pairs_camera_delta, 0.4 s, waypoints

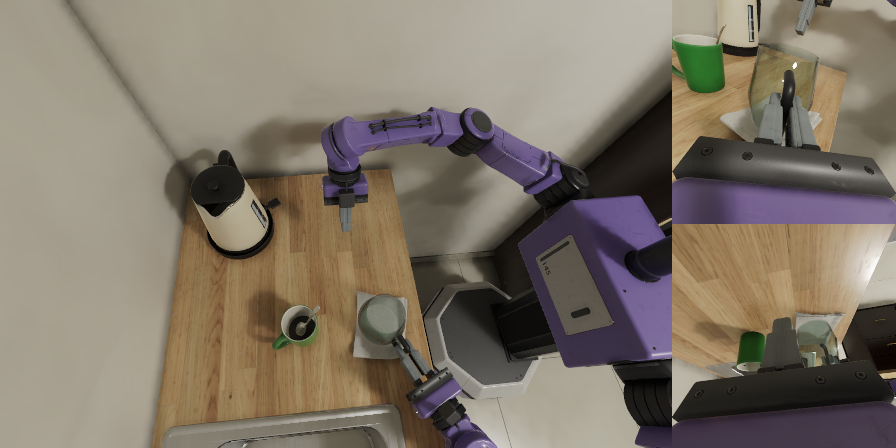R 23 1 762, 3 79 61, 100 -8 5, 0. L 144 266 688, -51 -73 46, 86 -45 24, 11. Camera 1724, 0 -46 -89

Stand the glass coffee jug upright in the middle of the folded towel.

R: position x=+0 y=+0 z=+0 rotation rx=-0.6 ry=+0.3 rz=-0.4 | L: position x=+0 y=+0 z=+1 rotation rx=-0.1 ry=+0.1 rz=-0.1 grip=+19
